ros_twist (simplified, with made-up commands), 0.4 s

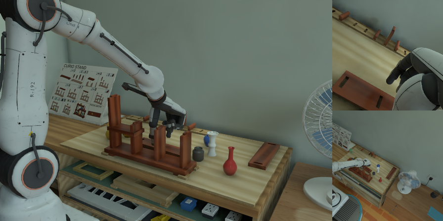R 609 -23 59, 1 11 -99, 100 -8 1, 45, tips 22 20 177, 21 112 178, 9 62 105, -14 57 94, -30 55 85. Base. Camera -297 -606 475, 82 51 -28, 53 -85 0

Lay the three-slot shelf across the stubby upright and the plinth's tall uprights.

twist: {linear: {x: -0.008, y: -0.002, z: -0.022}, angular: {x: -0.02, y: -0.01, z: -0.02}}
gripper: {position: 0.046}
thumb: {thumb_x: 0.000, thumb_y: 0.000, thumb_z: 0.000}
index: {index_x: 0.000, index_y: 0.000, index_z: 0.000}
middle: {middle_x: 0.000, middle_y: 0.000, middle_z: 0.000}
ring: {ring_x: 0.000, ring_y: 0.000, ring_z: 0.000}
little: {little_x: 0.000, little_y: 0.000, little_z: 0.000}
cmd_vel: {linear: {x: 0.000, y: 0.000}, angular: {z: 0.000}}
